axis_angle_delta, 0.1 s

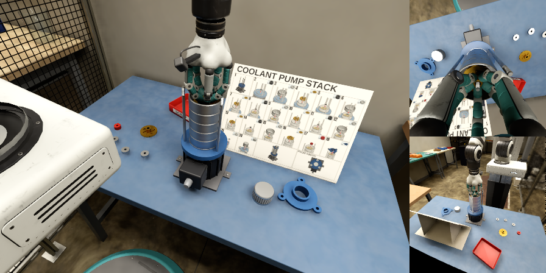R 461 -89 283, 0 1 -100, 86 50 0, 14, tips 0 -15 147, 15 -5 147, 9 13 147, -8 12 146, -13 -5 147. Base. Camera 34 -304 584, 66 33 -68, 48 -88 3

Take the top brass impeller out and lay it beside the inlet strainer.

position: 0.0 0.0 -0.1; gripper: 0.0; thumb: 0.0 1.5 -0.9; index: -2.2 0.7 -1.4; middle: -1.2 -1.8 -1.3; ring: 1.2 -1.6 -1.3; little: 1.9 0.7 -1.3
base: 0.0 0.0 0.0
